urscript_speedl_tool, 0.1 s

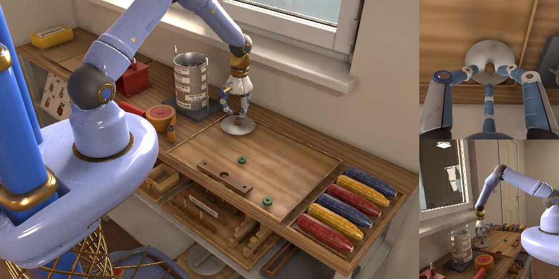R 87 775 1216, 0 100 0, -31 0 95, 40, tips 0 -31 146, 23 13 146, -23 13 146. Base. Camera 1591, -1 59 81, 100 2 0

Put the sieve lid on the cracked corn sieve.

speedl(in_tool([0.000, 0.000, 0.000, 0.00, 0.00, 0.00]), a=5)
rq_move(173)
set_thumb([0.000, 0.000, 0.000])
set_index([0.000, 0.000, 0.000])
set_middle([0.000, 0.000, 0.000])
set_base([0.000, 0.000, 0.00])
